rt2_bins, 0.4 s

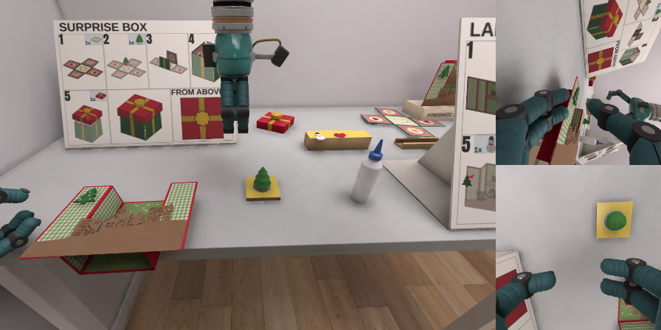R 527 -163 101, 0 0 -100, -93 36 0, 43, tips 0 -31 129, 12 30 131, -12 30 131. L 479 157 62, 54 -80 -25, 14 -21 97, 20, tips 0 19 146, 12 -18 147, -12 -18 147. Base. Head -24 34. Camera 189 -36 258, 76 -34 -56, -41 -91 0

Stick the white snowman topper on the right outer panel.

0 130 72 126 129 128 127 167 128 128 128 128 128 128 128 128 128 131 122 120 130 129 119 215 128 128 128 128 128 128 128 128 128 128 128 128 128 128
